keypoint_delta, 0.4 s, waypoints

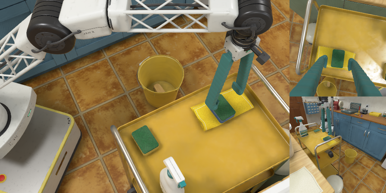R 233 1028 568, 1 100 -1, -86 0 -51, 86. Camera 1963, -4 87 48, 100 5 0

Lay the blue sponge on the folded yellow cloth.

R500440499500500502500500502
